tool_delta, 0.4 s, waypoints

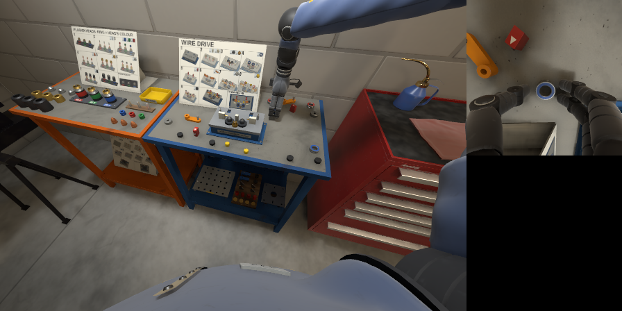R 209 512 714, 0 100 0, -30 0 -95, 52, tips 0 -38 177, 15 36 178, -15 36 178. Base. Camera 536, 0 77 63, 100 0 0

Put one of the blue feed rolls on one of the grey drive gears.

R499500503500500500495t500504500i500496500m500496500 B500500500
